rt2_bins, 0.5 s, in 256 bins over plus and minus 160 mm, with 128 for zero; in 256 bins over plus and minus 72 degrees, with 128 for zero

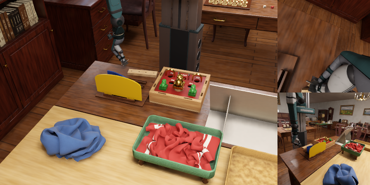R 351 -183 70, 21 56 -80, -26 -76 -60, 0, tips 13 36 124, 19 46 124, 5 51 124. Base. Camera 1563 618 972, -68 -39 -62, -47 88 -5

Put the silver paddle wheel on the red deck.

0 128 190 148 127 128 228 255 128 128 128 128 128 128 128 128 128 128 128 128
